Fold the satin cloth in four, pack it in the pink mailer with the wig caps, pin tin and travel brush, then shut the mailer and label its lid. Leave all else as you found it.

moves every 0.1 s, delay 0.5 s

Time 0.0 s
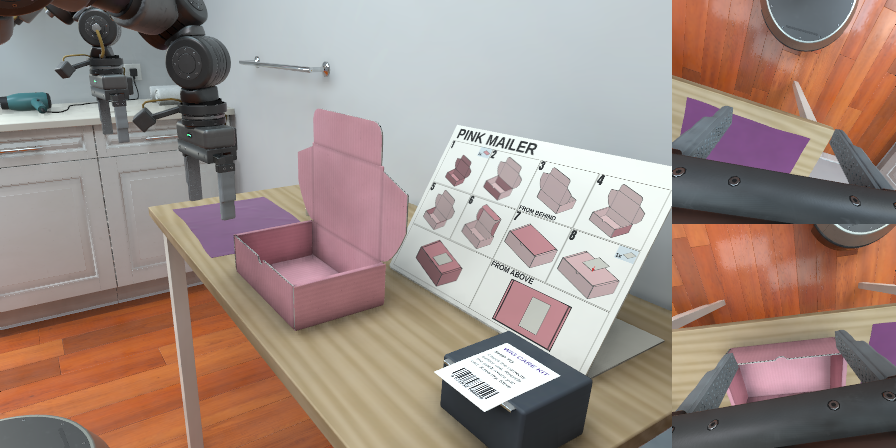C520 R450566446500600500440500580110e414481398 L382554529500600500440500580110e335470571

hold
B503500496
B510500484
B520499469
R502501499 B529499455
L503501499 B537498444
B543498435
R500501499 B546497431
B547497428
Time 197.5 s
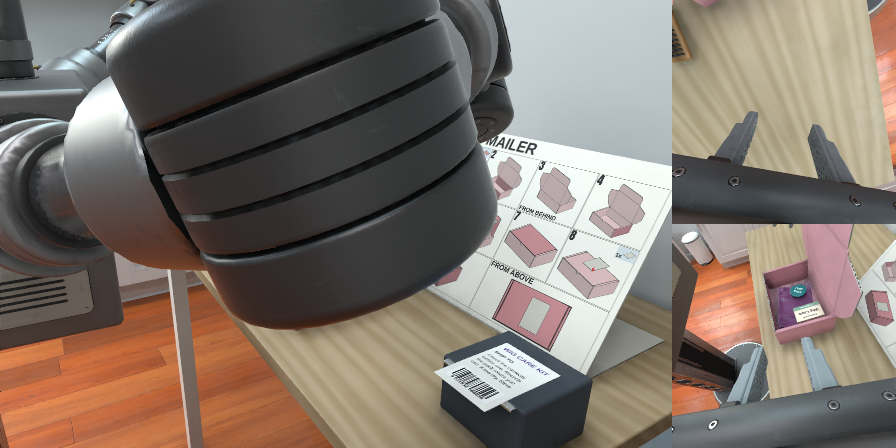C520 R506547401465562571589500545040e498510293 L457579532496600499400496508058e405490551

L534509499500492503500
L538510491501492503500
L539510485501492503500
L536511480500492503496
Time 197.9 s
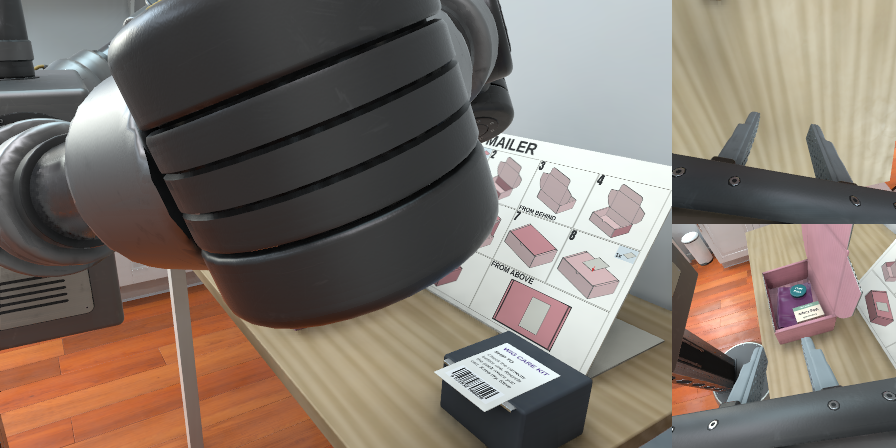C520 R506547401465562570589500545040e498510293 L467581546491600497401491489054e413493550

L531512478500492502500
L525512476500493502500
L520511473500495501500
L516511471500497500500
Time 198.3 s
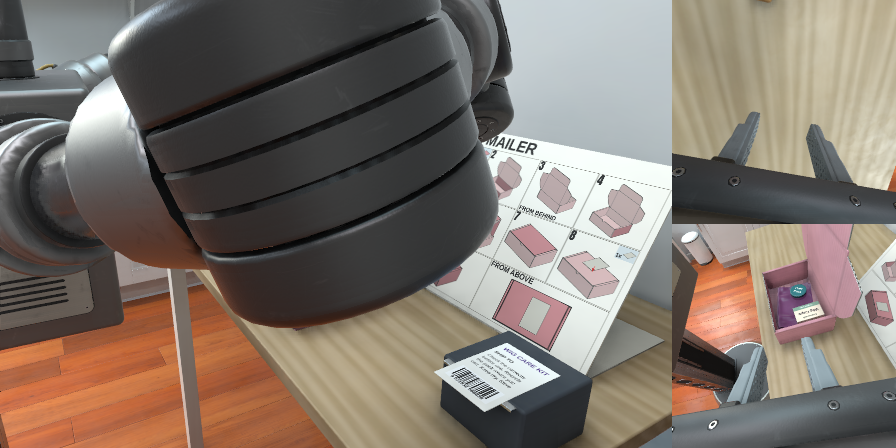C520 R506547401465562570589500545040e498510293 L482585546487599495404486475054e434499539

L513511469500498499500
L510511466500498499500
L508510462500497500503
L505507469
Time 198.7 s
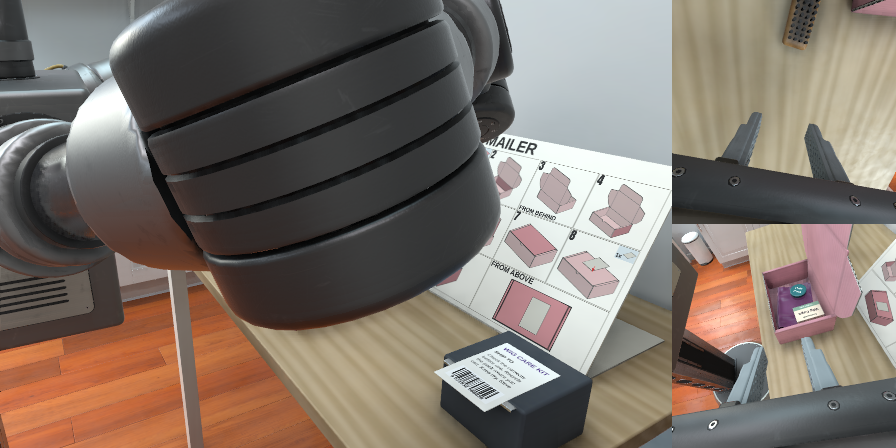C520 R506547401465562570589500545040e498510293 L493589538484598494408482465050e445504531

L503503483
L500500497500500499497
L499500501
hold
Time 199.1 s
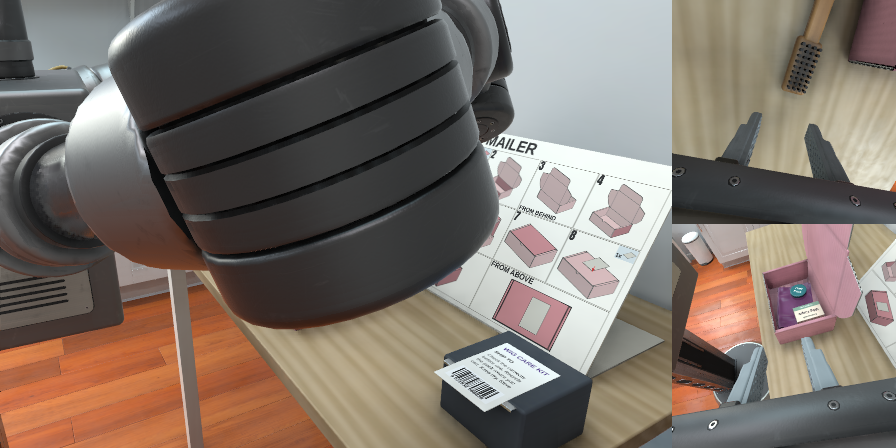C520 R506547401465562570589500545040e498510293 L499594525484598493409483462050e450508526

hold
hold
L500507499500500500496
L498514498500500500494
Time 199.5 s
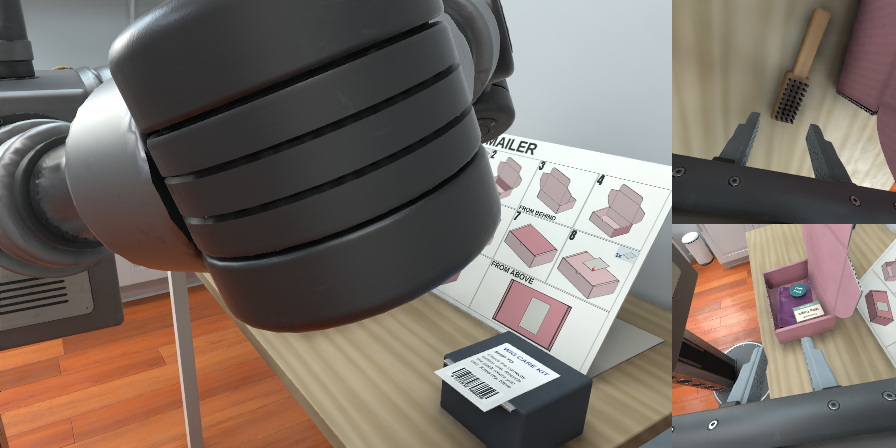C520 R507547401465562571589500545040e498510293 L501596516484598493410483460050e452509524

L497518498
L498517499
L498517499
L497516499500500500494
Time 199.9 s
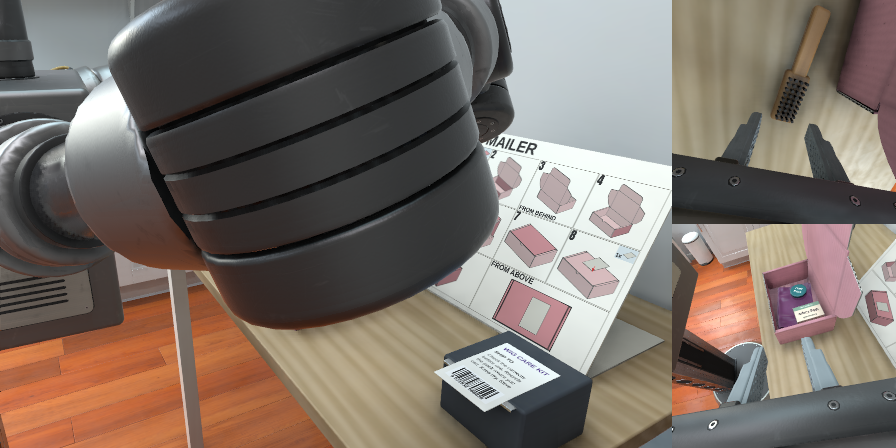C520 R506547401465562571589500545040e498510293 L501596517484599493410483460050e451509524

L498511499
L499505500500500500494
hold
L500504500500500500494
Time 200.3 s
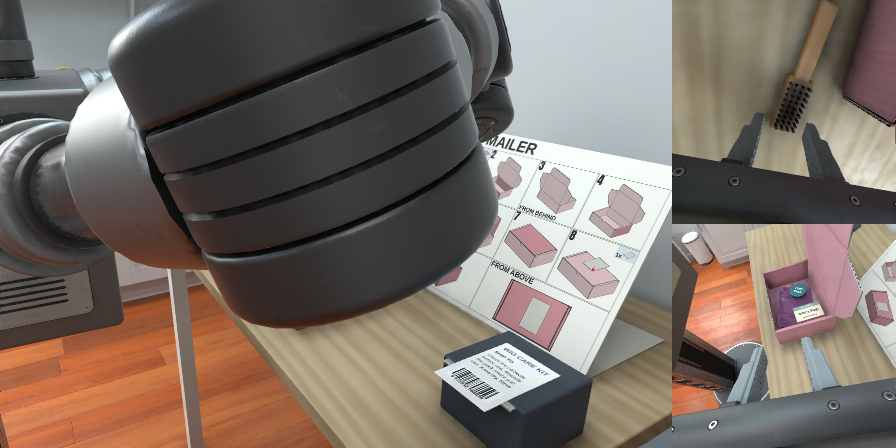C520 R506547401465562570589500545040e498510293 L500602516484599493410483460044e452513525

hold
hold
hold
L500505500500499500494
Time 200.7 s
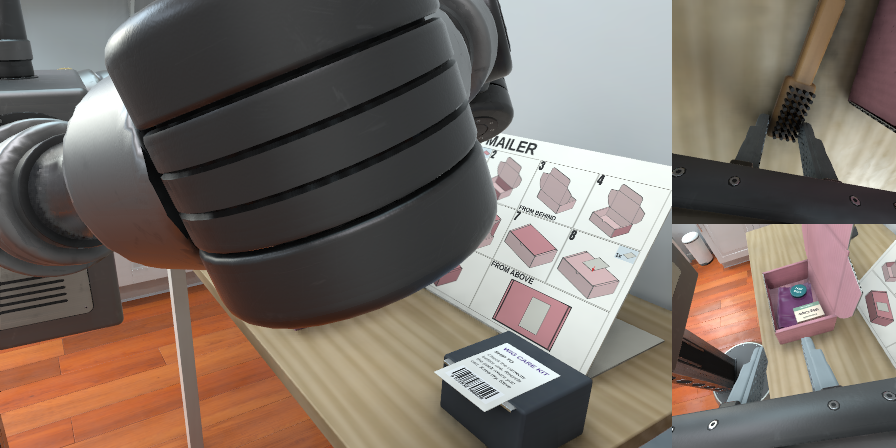C520 R506547401465562571589500545040e498510293 L499606516484599493410483460034e452515526

hold
hold
L502495502500500501500
L504485505
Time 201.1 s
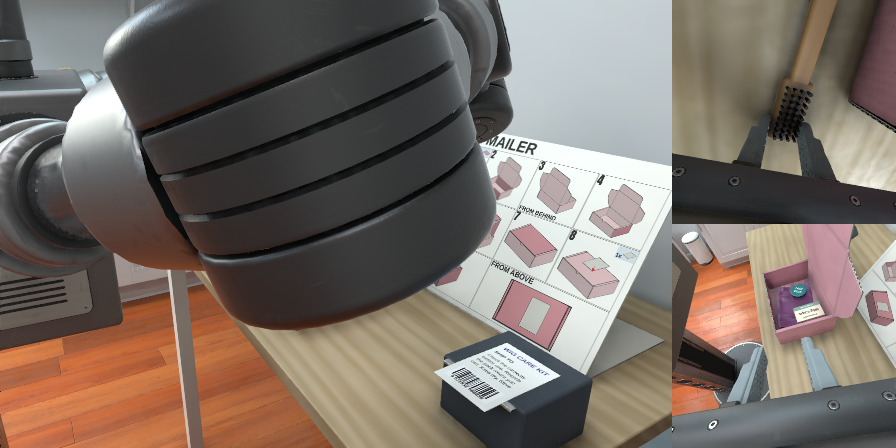C520 R506547401465562571589500545040e498510293 L499606516485599493410483460032e452515526

L505478507
L502478508500500500504
L499482511500499499500
L498485515501498498500
L493487521501498498500
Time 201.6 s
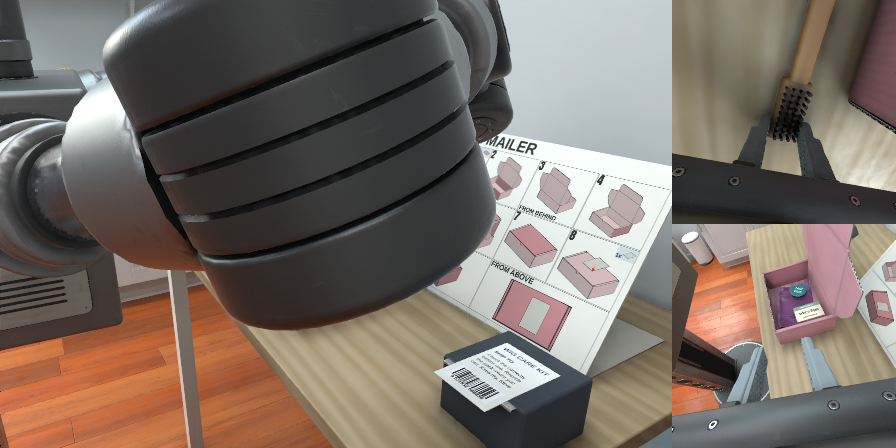C520 R506547401465562570589500545040e498510293 L500605516484598493410482460031e452514525

L489488526501499498504
L484488530501498498500
L482489532501498498500
L482489531501498498500
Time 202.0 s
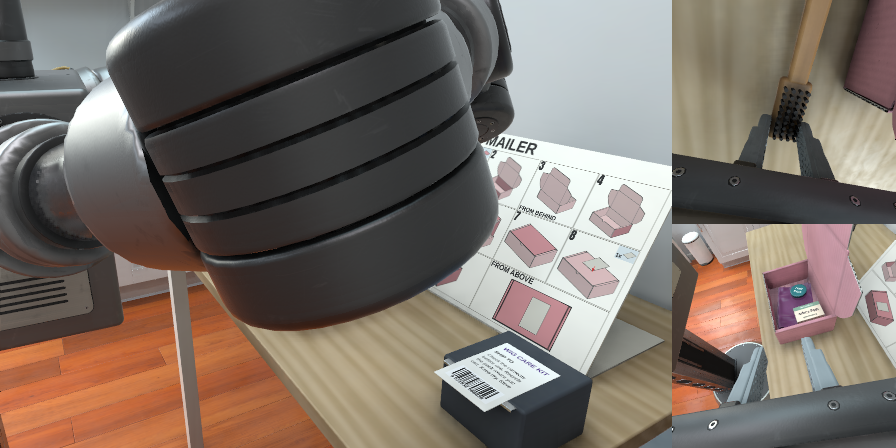C520 R506547401465562571589500545040e498510293 L501596520485599493410483459028e450509525

L483490527501499498500
L489493516
hold
L500500500500499500500
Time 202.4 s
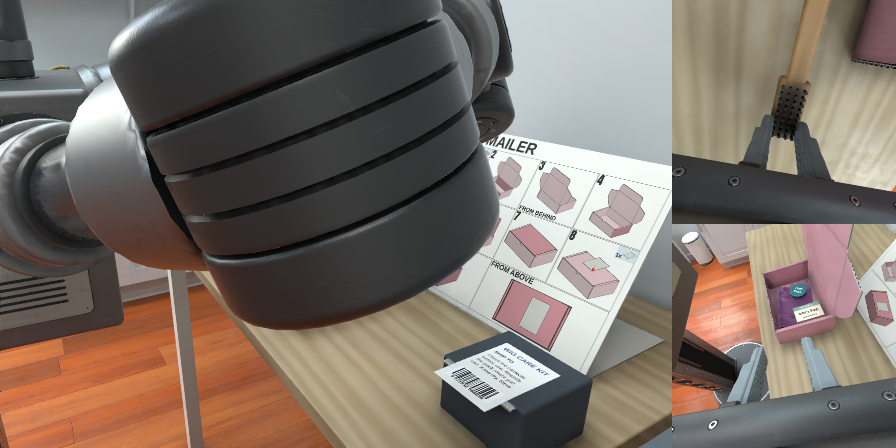C520 R506547401465562571589500545040e498510293 L496591531488599494411487457025e442505534

L501500500
hold
hold
hold
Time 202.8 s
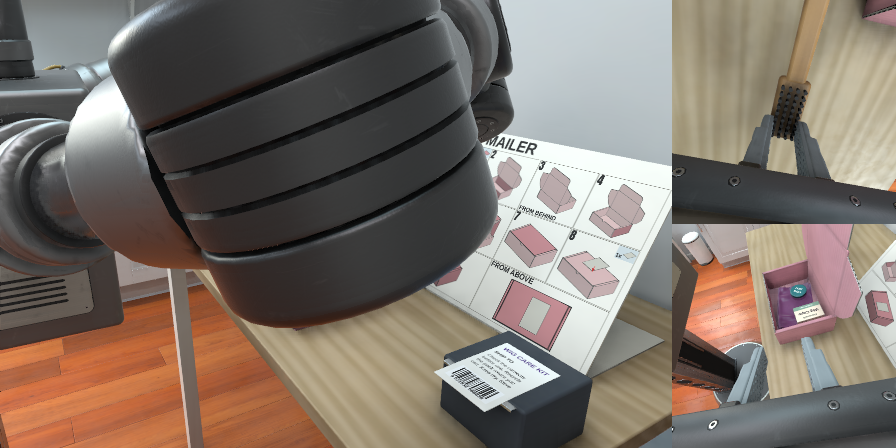C520 R506547401465562570589500545040e498510293 L490588540491599495411489455025e437503539

hold
L499499500
hold
hold
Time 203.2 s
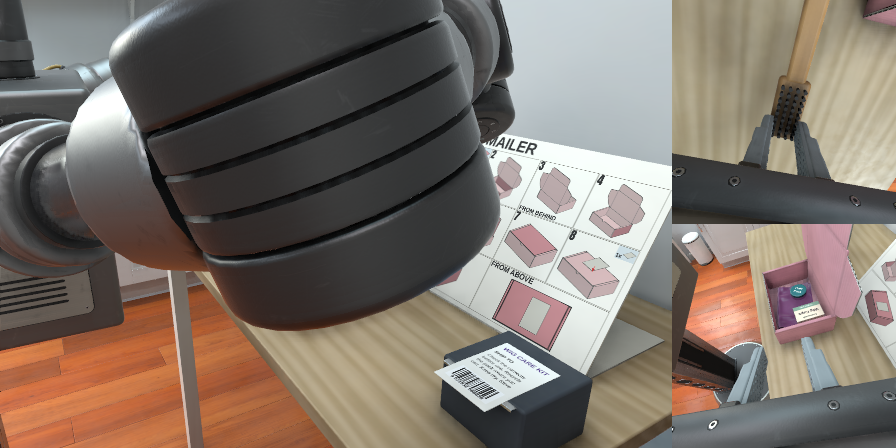C520 R506547401465562570589500545040e498510293 L490588540491599495411489455025e437503539

L500500500
hold
L491497506500500499500
L473491516501499498500
L460488522502498497500
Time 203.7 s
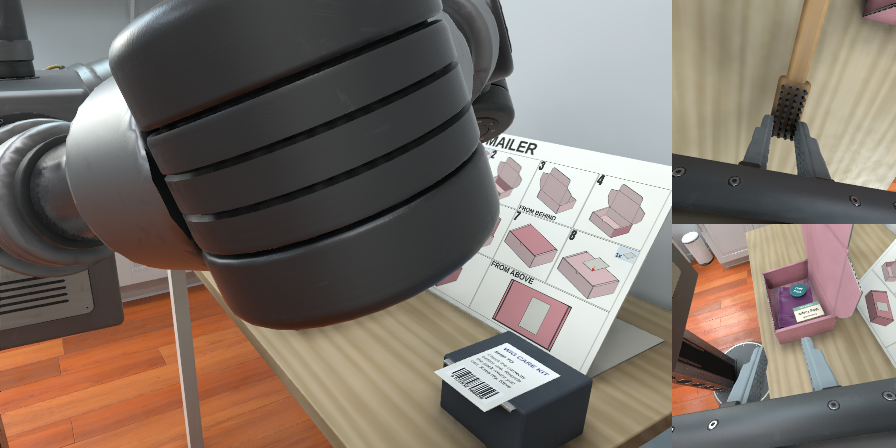C520 R506547401465562570589500545040e498510293 L490588540491599495412489455025e436503539

L457488521501498497500
L460490515501498497500e455490522
L464491509502498497500
L467491502502498497500
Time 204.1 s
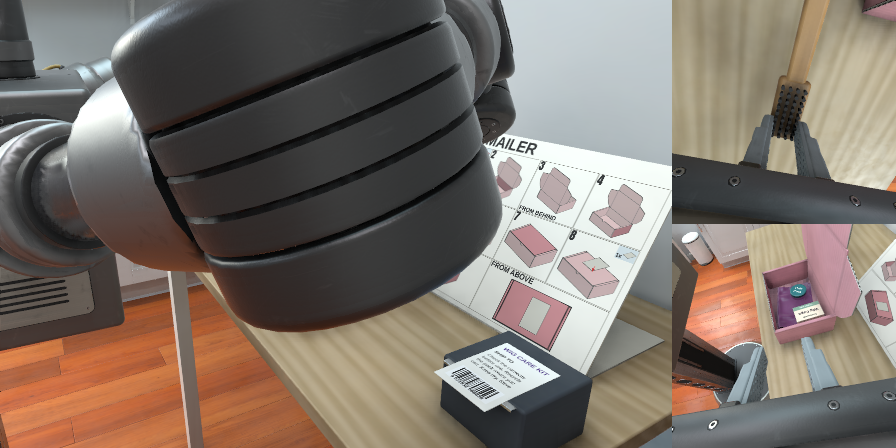C520 R507547401465561571589500545040e498510293 L486587543492600496412491454025e431501543

L469492496501498497500
L472494489501498498500
L474497481
L475498473
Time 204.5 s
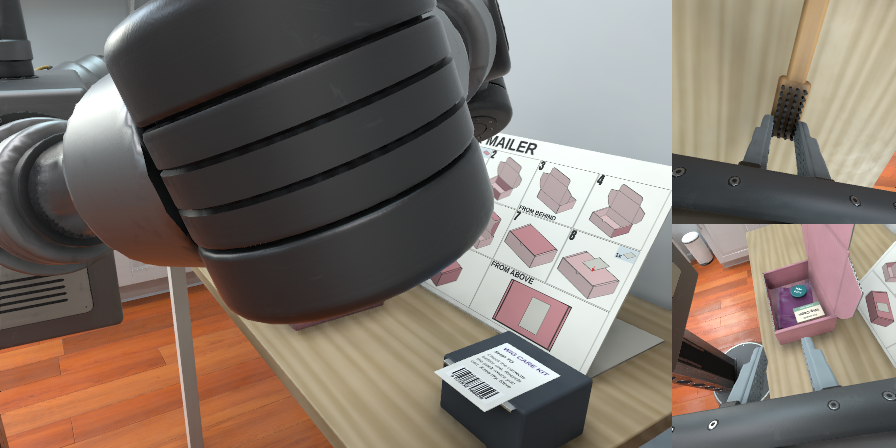C520 R506547401465562570589500545040e498510293 L469582550497600498413497451025e411497553

L476497467
L477497464
L478497462e496492497
L482498463
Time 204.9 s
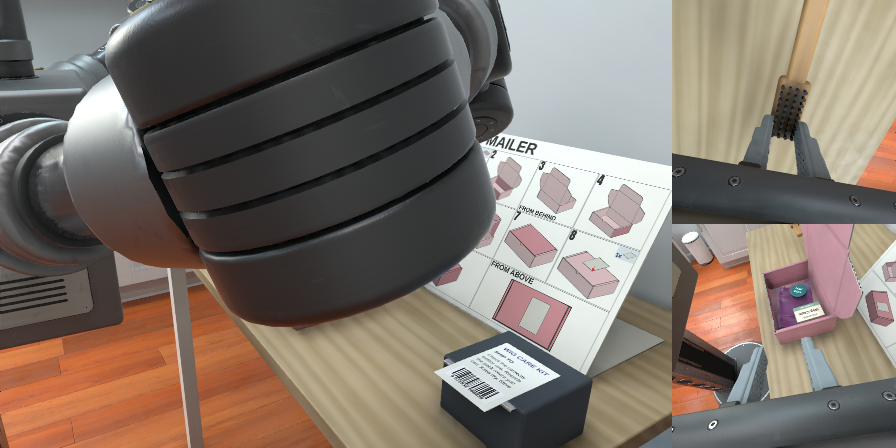C520 R506547401465562570589500545040e498510293 L457580546501600500414501449025e398497557

L489500465
L497501467
L505500468
L511499466
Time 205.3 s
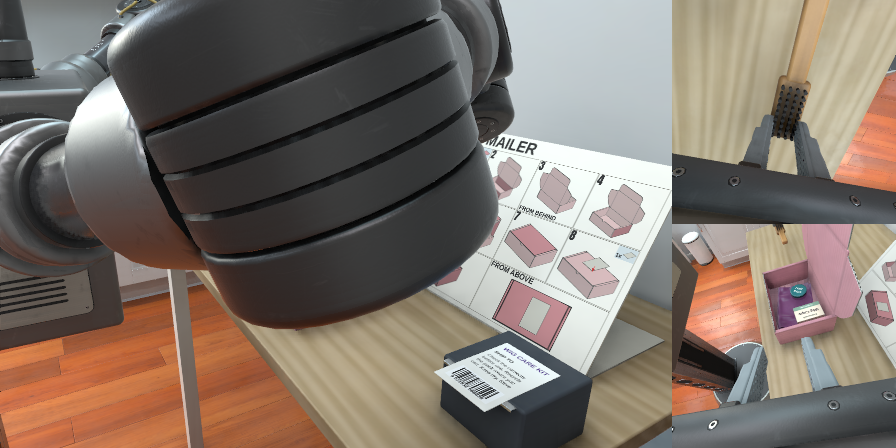C520 R506547401465562570589500545040e498510293 L447579531501600501414501449025e394495558

L516499462e535488480
L519500458e540488475
L521502456e542491472
L523503455e543494470
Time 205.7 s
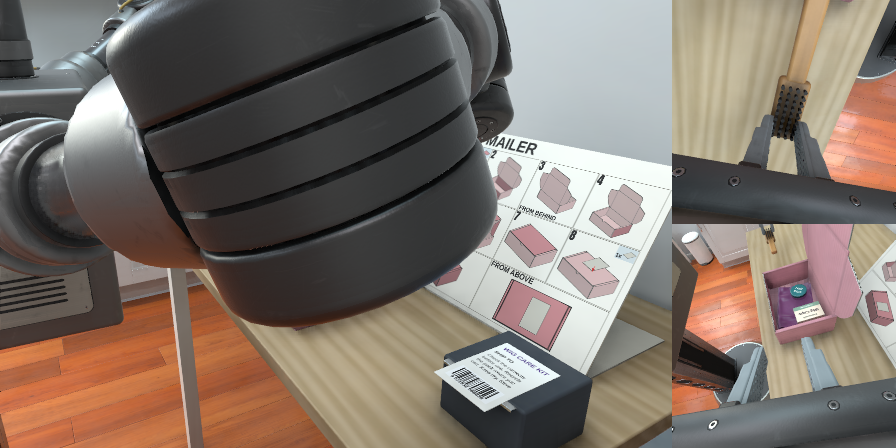C520 R506547401465562570589500545040e498510293 L445579519500600500414501449025e397493556

L524502456e541495468
L523501459e537497469
L521503464e532500471
L520506468e529503473
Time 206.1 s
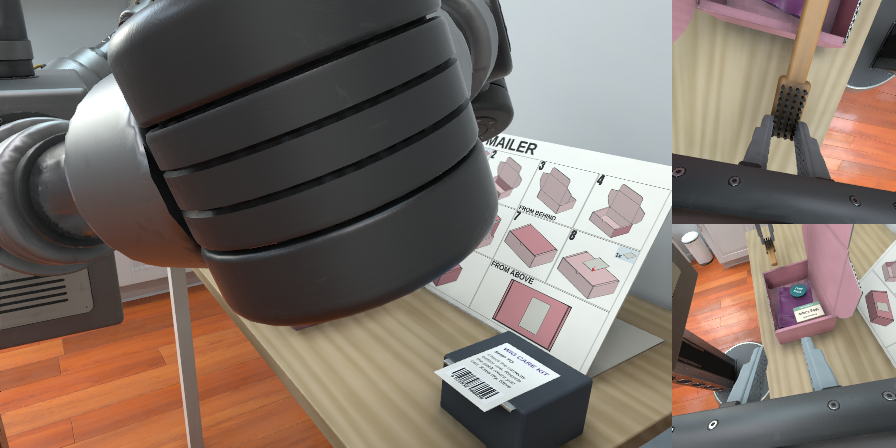C520 R506547401465562570589500545040e498509293 L451579503500600501414500449025e411488548

L518512471e528507475
L515516475
L511520480
L507523486
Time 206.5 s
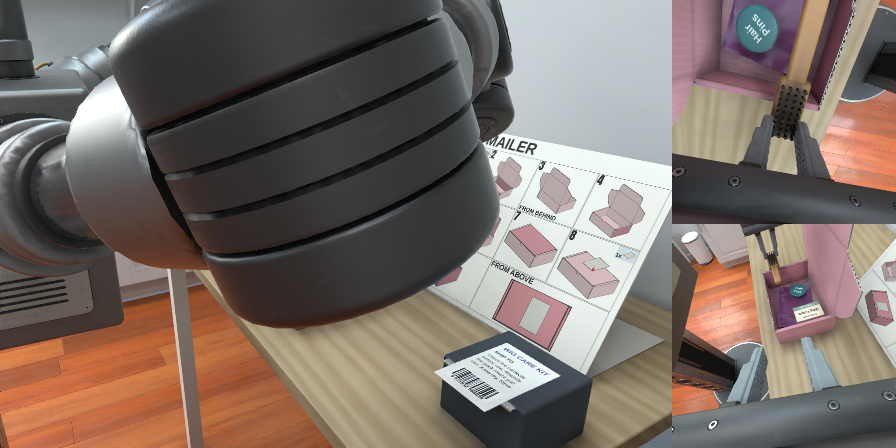C520 R506547401465562570589500545040e498510293 L461580485500600500414500449025e429486535

L502525494
L500526499
L500526501
L500522501
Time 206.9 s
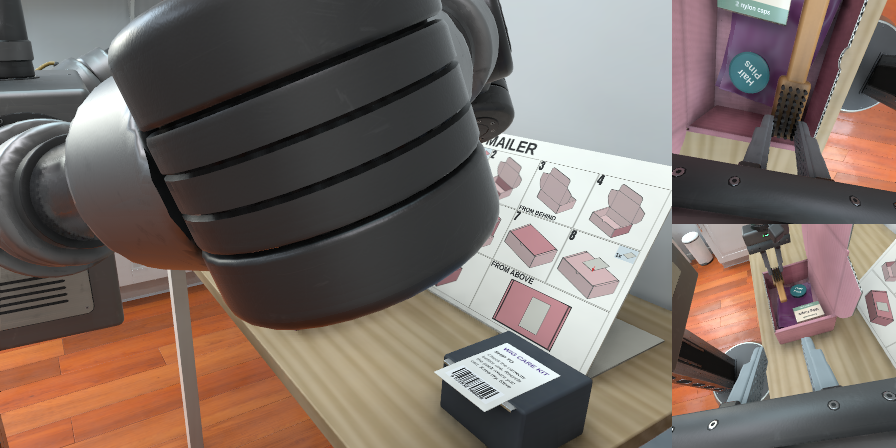C520 R506547401465562570589500545040e498510293 L468585474500600500414500449025e440488524

L500516501
L500511500
L500509500
L500506500
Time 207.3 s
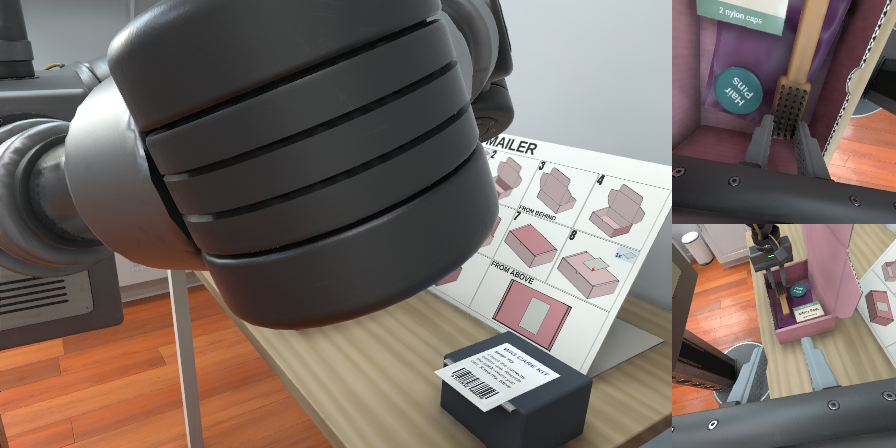C520 R506547401465562570589500545040e498510293 L469597471500600500414500449025e449498521

hold
hold
hold
hold
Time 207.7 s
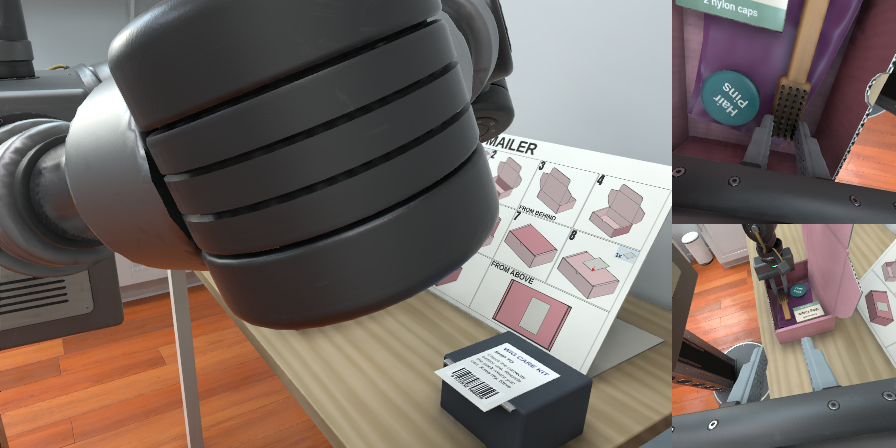C520 R506547401465562570589500545040e498510293 L470603472500600500414500449025e451503521

hold
L500500500500500500514
L501500500500500500508
hold
L500500501
L500499501
L500494501
L500488501
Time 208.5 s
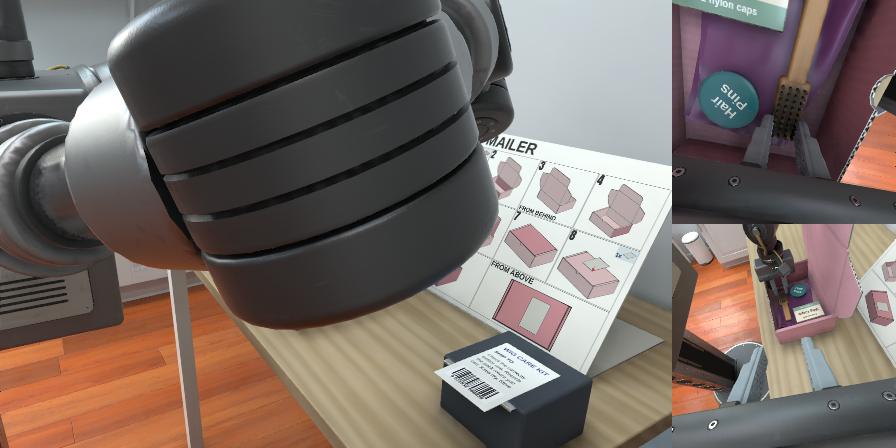C520 R506547401465562570589500545040e498510293 L470603472500600500414500449025e451503522

L500482501e493483499
L501478501
L501474501498500499500
L500471502497500498500
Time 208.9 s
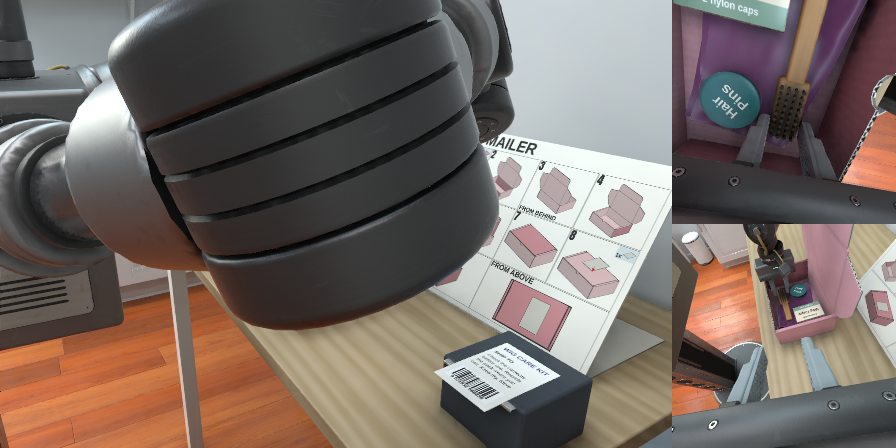C520 R506547401465562570589500545040e498510293 L470603472500600500414500449033e450503522

L499468505496500498500
L499466507496500498500
L498465511494500497500
L497465515492500496500
